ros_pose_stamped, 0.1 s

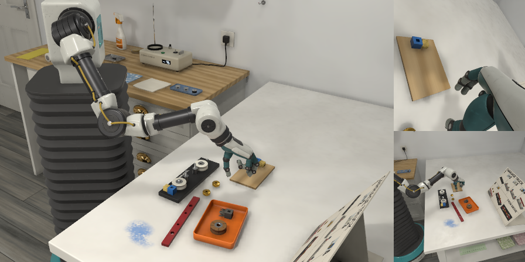R 552 -426 75, 1 -7 -100, 100 8 0, 52, tips 15 13 124, 24 81 125, 7 81 125, -10 40 66, -21 39 60. Base. Camera 364 -1542 825, 4 88 -47, 100 -4 1
pose: {position: {x: 0.5524, y: -0.4259, z: 0.0745}, orientation: {x: 0.677, y: 0.735, z: -0.023, w: 0.026}}
gripper: {position: 0.0524}
thumb: {thumb_x: 0.0147, thumb_y: 0.0133, thumb_z: 0.1241}
index: {index_x: 0.0239, index_y: 0.0806, index_z: 0.1254}
middle: {middle_x: 0.0066, middle_y: 0.0808, middle_z: 0.1254}
ring: {ring_x: -0.0099, ring_y: 0.0404, ring_z: 0.0661}
little: {little_x: -0.0210, little_y: 0.0387, little_z: 0.0597}
base: {forward: 0.0000, left: 0.0000, turn_left: 0.000}

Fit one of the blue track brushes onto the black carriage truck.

pose: {position: {x: 0.5654, y: -0.3923, z: 0.0766}, orientation: {x: 0.627, y: 0.778, z: -0.026, w: 0.031}}
gripper: {position: 0.0526}
thumb: {thumb_x: 0.0148, thumb_y: 0.0134, thumb_z: 0.1241}
index: {index_x: 0.0238, index_y: 0.0807, index_z: 0.1249}
middle: {middle_x: 0.0066, middle_y: 0.0815, middle_z: 0.1254}
little: {little_x: -0.0208, little_y: 0.0386, little_z: 0.0597}
base: {forward: 0.0002, left: -0.0001, turn_left: 0.000}
